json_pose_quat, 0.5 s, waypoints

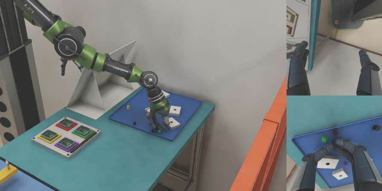R 641 -43 884, -6 13 -99, -93 35 11, 3, tips 0 -11 144, 12 12 146, -12 8 145. L 100 220 945, 12 -1 -99, -99 9 -12, 126, tips 0 75 145, 12 -74 147, -12 -74 147. Base. Camera 872 -1138 1695, -23 83 -50, 96 27 1
{"right": {"position": [0.641, -0.043, 0.884], "rotation": [0.010, -0.566, 0.821, 0.072], "gripper": 0.003, "thumb": [0.000, -0.011, 0.144], "index": [0.012, 0.012, 0.146], "middle": [-0.012, 0.008, 0.145]}, "left": {"position": [0.100, 0.220, 0.945], "rotation": [0.041, -0.674, 0.736, -0.046], "gripper": 0.126, "thumb": [0.000, 0.075, 0.145], "index": [0.012, -0.074, 0.147], "middle": [-0.012, -0.074, 0.147]}, "base": [0.000, 0.000, 0.000]}

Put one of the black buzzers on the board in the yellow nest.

{"right": {"position": [0.638, -0.044, 0.905], "rotation": [0.009, -0.561, 0.824, 0.073], "gripper": 0.000, "thumb": [0.000, -0.008, 0.144], "index": [0.012, 0.007, 0.145], "middle": [-0.012, 0.007, 0.145]}, "base": [0.000, 0.000, -0.001]}
